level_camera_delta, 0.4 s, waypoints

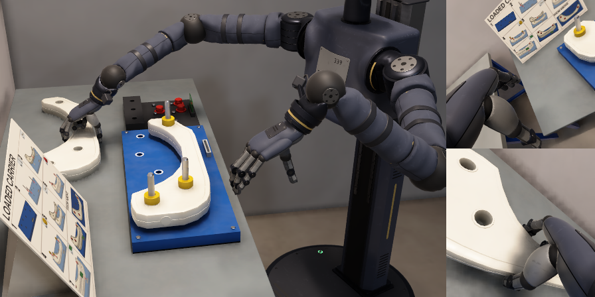R -419 886 1694, 0 100 0, -99 0 -15, 78, tips 15 1 124, 24 96 126, 6 93 125, -10 40 66, -22 39 59. L 87 646 1068, 0 100 0, 98 0 18, 96, tips 15 12 123, 21 -106 124, 4 -106 125, -13 -107 122, -28 -104 102. Base. Camera 903, 0 47 88, 100 -1 0

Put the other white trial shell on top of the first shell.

R500496500500500500477t502546493i499472498m500479497r500500495l501500497 L500500500 B500500500
